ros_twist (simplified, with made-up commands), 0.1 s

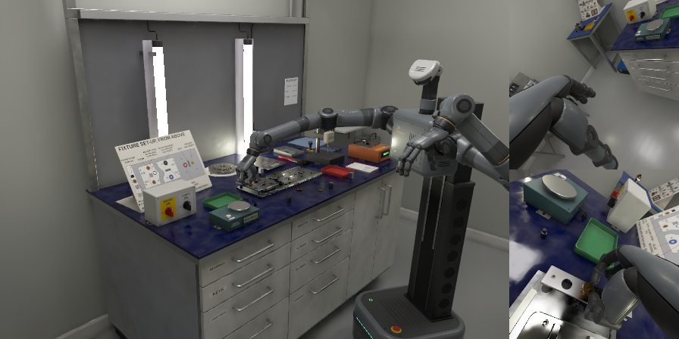R 775 -258 49, -10 5 -99, 91 41 -7, 6, tips 17 29 107, 25 59 109, 6 45 66, -13 42 58. L 405 452 326, 0 0 -100, -100 0 0, 96, tips 17 13 122, 29 -106 123, 6 -107 125, -18 -107 121. Base. Camera 1212 1514 733, -24 -92 -32, -97 25 0

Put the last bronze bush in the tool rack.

right_twist: {linear: {x: -0.010, y: 0.007, z: -0.003}, angular: {x: -0.12, y: -0.22, z: 0.00}}
right_gripper: {position: 0.000}
right_thumb: {thumb_x: 0.004, thumb_y: 0.029, thumb_z: -0.011}
right_index: {index_x: -0.001, index_y: -0.026, index_z: -0.010}
right_middle: {middle_x: 0.000, middle_y: 0.000, middle_z: 0.000}
right_ring: {ring_x: 0.000, ring_y: 0.000, ring_z: 0.000}
left_twist: {linear: {x: 0.000, y: 0.000, z: 0.000}, angular: {x: 0.00, y: 0.00, z: 0.00}}
left_gripper: {position: 0.096}
left_thumb: {thumb_x: 0.000, thumb_y: 0.000, thumb_z: 0.000}
left_index: {index_x: 0.000, index_y: 0.000, index_z: 0.000}
left_middle: {middle_x: 0.000, middle_y: 0.000, middle_z: 0.000}
left_ring: {ring_x: 0.000, ring_y: 0.000, ring_z: 0.000}
cmd_vel: {linear: {x: 0.000, y: 0.000}, angular: {z: 0.00}}
